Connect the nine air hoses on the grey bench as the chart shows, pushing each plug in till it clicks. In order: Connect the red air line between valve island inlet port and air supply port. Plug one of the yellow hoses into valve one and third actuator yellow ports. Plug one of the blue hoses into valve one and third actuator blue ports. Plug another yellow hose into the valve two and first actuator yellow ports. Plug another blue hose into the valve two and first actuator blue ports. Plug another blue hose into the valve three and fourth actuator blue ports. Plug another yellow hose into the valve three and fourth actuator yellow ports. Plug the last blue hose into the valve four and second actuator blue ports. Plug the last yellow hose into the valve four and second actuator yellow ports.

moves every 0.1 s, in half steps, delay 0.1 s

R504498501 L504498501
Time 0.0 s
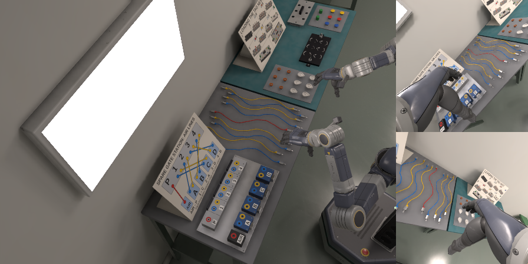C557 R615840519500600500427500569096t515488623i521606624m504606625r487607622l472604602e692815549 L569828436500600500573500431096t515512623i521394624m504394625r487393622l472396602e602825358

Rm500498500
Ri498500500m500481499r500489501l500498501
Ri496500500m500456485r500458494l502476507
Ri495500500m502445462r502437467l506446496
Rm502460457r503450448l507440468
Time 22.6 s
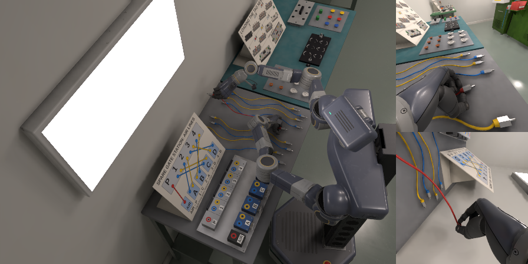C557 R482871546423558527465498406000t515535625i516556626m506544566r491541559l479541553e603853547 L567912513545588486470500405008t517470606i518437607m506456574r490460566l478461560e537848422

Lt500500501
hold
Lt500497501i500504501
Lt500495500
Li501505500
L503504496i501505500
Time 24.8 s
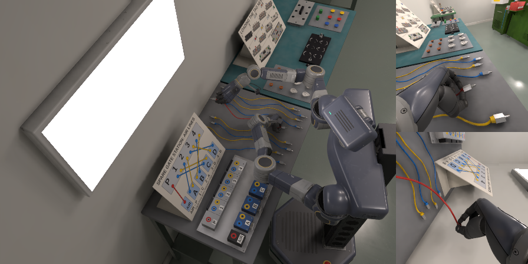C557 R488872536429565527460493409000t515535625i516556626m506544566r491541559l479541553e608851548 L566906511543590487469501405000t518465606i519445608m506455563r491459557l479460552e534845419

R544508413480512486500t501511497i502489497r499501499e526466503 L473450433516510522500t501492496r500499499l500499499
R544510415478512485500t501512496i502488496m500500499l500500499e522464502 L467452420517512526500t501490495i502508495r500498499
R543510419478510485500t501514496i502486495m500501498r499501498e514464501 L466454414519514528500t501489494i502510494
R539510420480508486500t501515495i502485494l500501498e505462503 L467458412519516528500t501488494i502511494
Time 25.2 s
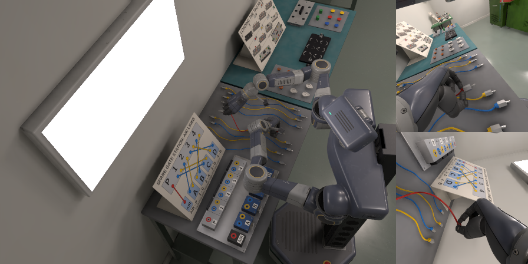C557 R497875518439576522450485415000t515536625i517556627m506544565r490542558l479541553e614842549 L559896496526597496461507408000t518465606i519445608m506455563r490458556l478459551e523833403

R533510419480508486500t501516495i502484494m500501498r500501498 L467464412519516528500t501486493i502512493
R520510418478508485500t501515495i502485495 L467466412519516528500t502485492i503513492
R504506417478508485500t501516495i502484495r500501499 L467462412519516528500
R489508412478508485500t502515495i503485495 L466472407518516530500
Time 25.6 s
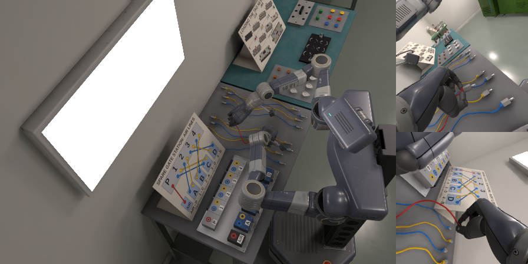C557 R503877500448584514443478421000t514536625i516556627m506545563r490542556l478542551e613834549 L550888478504599509449510415000t517465607i519445607m506455562r490457556l478459551e518823381

R477506410476508485500t501511497i502489496e415462497 L464482403518514530500
R471504409475508485500t501510498i501490497m500499501r500500501l500499501 L463492401519514528500
R470502408477508483500t501511497m500499502 L461498398519514528500
R468502406477510481500t501510497 L460504396519512528500
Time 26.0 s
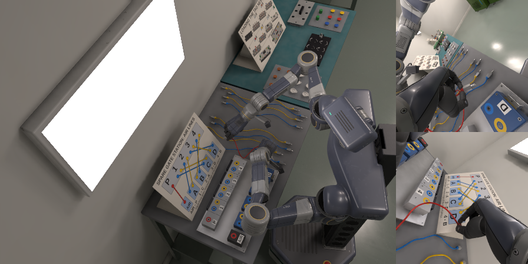C557 R499879483457590503437473427000t514535625i516556627m506545563r490543556l478542551e596826549 L542885460486596522439510421000t518465607i519445607m506455562r490457556l478459551e519818356

R466498403475510483500t501511497i502489497r500500501l501500501e407514477 L458504394519510526500
R468498404475510483500m500500501e407518467 L458500396520510524500e571576361
R468498404475512481500r500499501e411520464 L458496396520510524500
R469496402476512479500e409520453 L457492398522510523500
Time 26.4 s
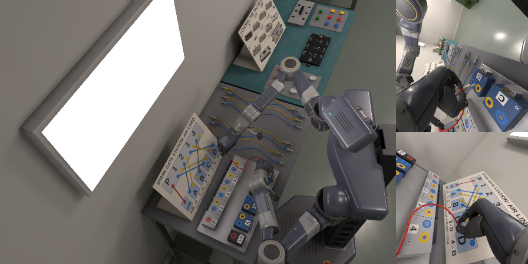C557 R491880459472595487427470439000t514535626i516555627m506544565r490542558l479541553e576829544 L531885435468586540430508429000t518465607i519445607m506455562r490457556l478459551e531829326

R469494402476512479500e415520448 L457488400522510521500
R469494400476514479500t502513496i502488496e420518443 L455486401520508520500
R471496400476516477500 L452482403523508519500
R471494400478518477500t502514496i502487496r500501499 L452480403523508517500
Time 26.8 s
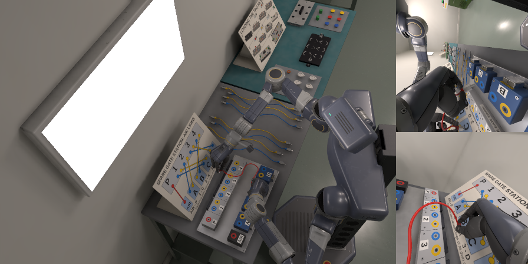C557 R484879437487595472416474452000t514535625i517555627m506544565r490542558l479541553e557832532 L521882414458571556424507435000t518465607i519445607m506455562r490457556l478459551e555848305

R469494400478518477500t502515496i502485495m500500499l500500499e431514425 L452478405524508515500
R469496400478518477500t502516495i502484494m500501498r500501498 L450478404525508515500
R471496400478520477500t501515495i501486495 L450478406525508515500
R471498402478520477500t502516495i502484495e452514413 L450480406525508515500
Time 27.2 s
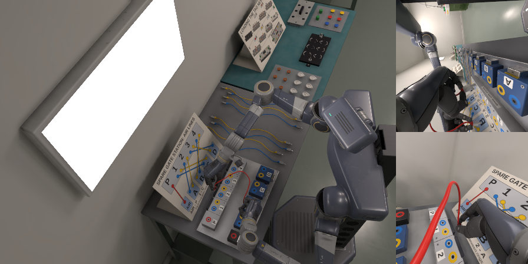C557 R478878414499591458407484467000t514536626i517555627m506545564r490543557l478541552e542836516 L510876393454553571419509441000t518465607i519445607m506455562r490457556l478459551e572860302

R472500405478520479500t502517495i502483494m500500499l500501499e462510417 L451486409525508515500
R476506416481516482500t503518494i503481493e471516423 L455496418522508515500
R481514433484512487500t502518494e480518437 L462506433518506514500
R487518454487510491500e489518455 L475514454512504511500
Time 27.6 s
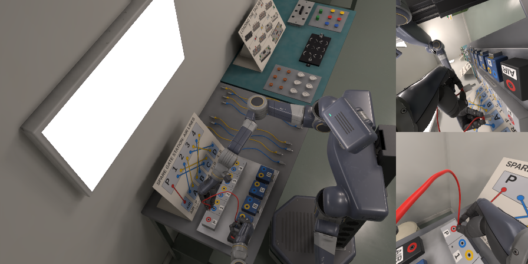C557 R472879393507583444402496481000t514536625i517555627m506545563r490543556l478542551e534839498 L500873374453534582415508448000t518465607i519445607m506455562r490457556l478459551e573866304

R493520474493506495500e493520466 L485518473507504507500
R496514489t503516495i500484494 L494516489
R500512498t503512497i499488496 L498512498500500500500t501489494i502510495
Rt503511497i500489497m500500501l501499501 L502506502t500493496i501506497
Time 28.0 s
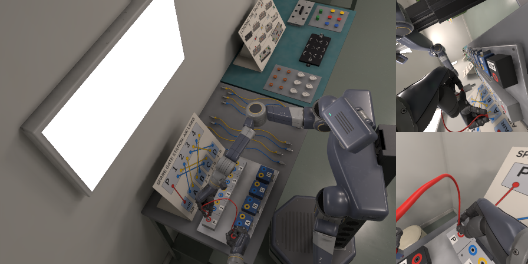C557 R470883387508580441401499485000t513536625i517555627m506545563r490543556l478542551e532843491 L497877369453527584414507450000t518465607i519445607m506455562r490457556l478459551e571868306

R504500503t503511497m500499502r500500501
Rr500499502l501499502
Rm500499502
hold
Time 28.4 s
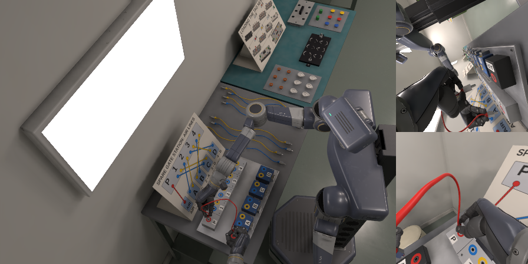C557 R470884388508580441401498485000t513535626i517554626m506544565r490542558l479541552e532843491 L497878369453528584414507450000t517465607i519445608m506455562r490457556l478459551e571868306

hold
L501498504
R503498505
L503498505
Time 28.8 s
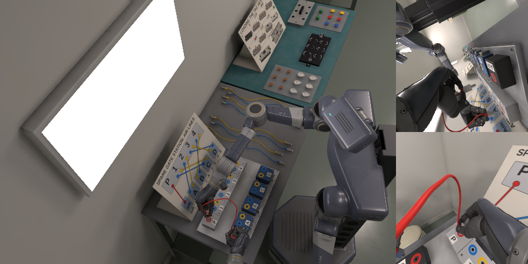C557 R470884388508580441401498485000t513535626i517554626m506544566r490542558l479541553e532843491 L496878369453528584414507450000t517465607i519445608m507455562r490457556l478459551e571868306

hold
hold
hold
R500500502503502496500 L504508503502500502500
R499500504506502491500 L504520503501500504500
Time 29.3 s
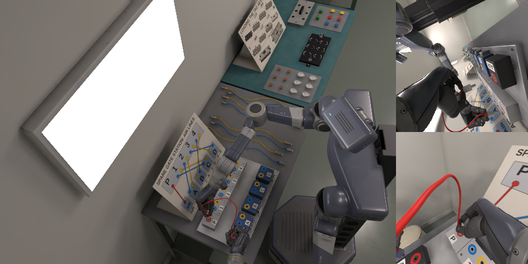C557 R470884388508580441401498485000t513535626i517554626m506544566r490542558l479541553e532843491 L497877369453528584414507450000t517465607i519445608m507455562r490457556l478459551e571868306

R497504504509500487500 L504534503501500504500
R500510502508500489500 L505540505503500505500
R502512502504500493500 L505536505501500504500
R502510502 L504528503
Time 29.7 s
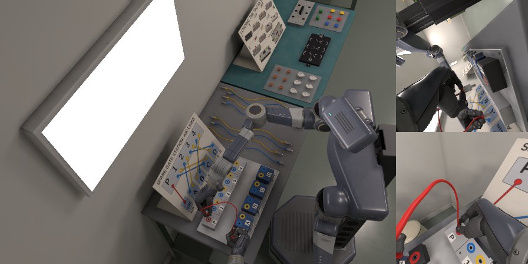C557 R469885388513582445401507486000t513535626i517554626m506544566r490542558l479541553e531842488 L497884370452524584414505450000t517465607i519445608m507455562r490457556l478459551e572872308

R504506503500500500500 L502516502
R504502503 L502508502
hold
hold
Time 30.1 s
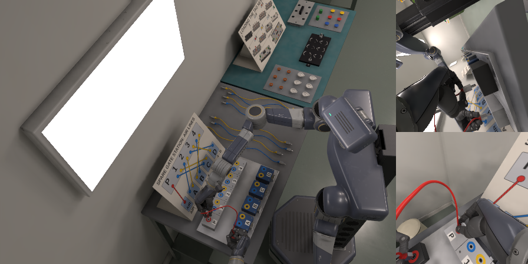C557 R469887389515582445401508486000t513535626i517554626m506544566r490542558l479541553e531843487 L497889370452524584414504450000t517465607i519445608m507455562r490457556l478459551e572874309

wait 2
R502502502 L504502501
R502506500 L504504501502500502500
R502508500 L502508500
R502510500 L500510500500500500500
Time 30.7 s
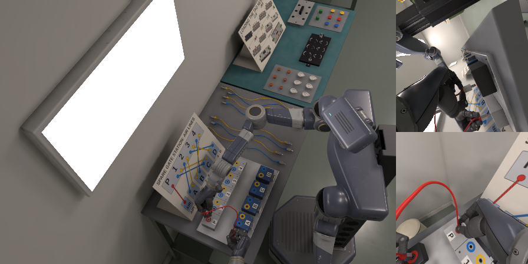C557 R469888389515582445401508486000t513535626i517554626m506544566r490542558l479541553e531844487 L497889370452524585414504450000t517465607i519445608m506455562r490457556l478459551e573874309

R502516502 L500512502
R504522503e500506498 L500514500
R504526503t501514496i501489496 L500516498t502491496i502508496
R502524500t501516495i501487496m500501499r500501499l500500499 L498518498t502490495i502510495
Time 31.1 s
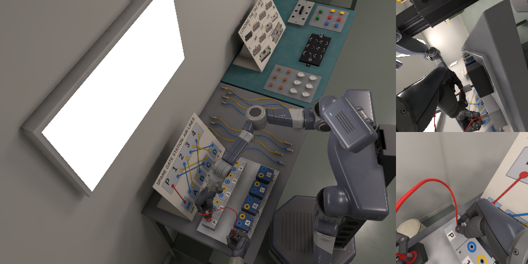C557 R469890388514582445401507486000t515534626i517554626m506544566r490542558l479541553e532845487 L497891370452523585414504450000t517465606i519445608m506455562r490457556l478459551e572875310

R502518500t501518495i502486496m500501498 Lt502488494i502511494
Rt501520494i502486495r499501498l500501499 Lt502487493i502513493
Rt502522493i503485494l500501499 Lt502486492i502514492
Ri502484494m500500499 Lt503485491i503515491
